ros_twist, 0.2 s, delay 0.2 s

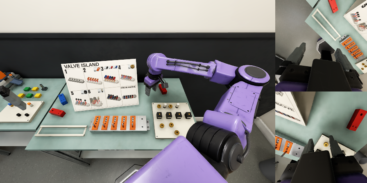R 422 -354 122, 4 1 -100, 11 -99 0, 49. L 513 224 296, 0 0 -100, 0 -100 0, 94. Base. Head -34 49. Camera 114 -45 604, 55 -37 -75, -56 -83 0

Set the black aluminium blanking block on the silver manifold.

right_twist: {linear: {x: 0.007, y: -0.005, z: 0.002}, angular: {x: -0.01, y: -0.01, z: 0.02}}
right_gripper: {position: 0.049}
left_twist: {linear: {x: 0.000, y: 0.000, z: 0.000}, angular: {x: 0.00, y: 0.00, z: 0.00}}
left_gripper: {position: 0.094}
cmd_vel: {linear: {x: 0.000, y: 0.000}, angular: {z: 0.00}}
head: {pan: 0.00, tilt: 0.00}
